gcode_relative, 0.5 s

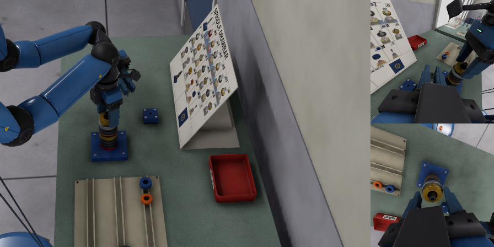R 451 160 1004, 0 0 -100, -47 88 0, 59. L 518 259 1019, 43 -83 -34, -89 -46 0, 14. Base. Camera 452 -1013 2175, 14 69 -71, 99 -13 6

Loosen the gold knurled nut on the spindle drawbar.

T1 G91 G1 X-0.6 Y-0.8 Z-1.0 A0.1 B0.0 C-52.1 S58.9
T2 G91 G1 X0.0 Y0.0 Z0.0 A0.0 B0.0 C0.0 S0.4
